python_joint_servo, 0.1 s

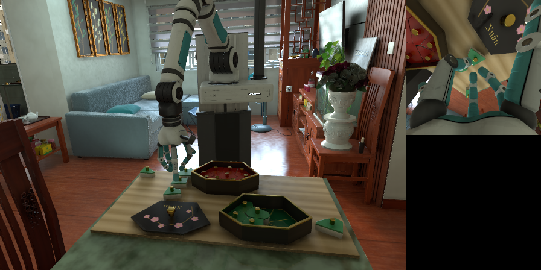R joints 22 39 109 1 32 77, 523 -186 133, 0 1 -100, -17 -99 -1, 21, tips 0 -18 147, 113 -37 129, 11 15 147, -11 15 147, -110 -36 132. Torso joints 719. Base. Camera 1360 -49 514, -95 -4 -31, -3 100 -5
arm.servo_j([0.388, 0.672, 1.911, 0.017, 0.556, 1.340])
arm.gripper.move(0.021)
arm.move_thumb(0.000, -0.018, 0.147)
arm.move_index(0.113, -0.037, 0.129)
arm.move_middle(0.011, 0.015, 0.147)
arm.move_ring(-0.011, 0.015, 0.147)
arm.move_little(-0.110, -0.036, 0.132)
torso.move(0.719)
base.move(0.000, 0.000, 0.000)

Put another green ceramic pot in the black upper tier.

arm.servo_j([0.427, 0.668, 1.918, -0.007, 0.554, 1.392])
arm.gripper.move(0.022)
arm.move_index(0.112, -0.036, 0.129)
arm.move_middle(0.011, 0.016, 0.147)
arm.move_little(-0.113, -0.036, 0.128)
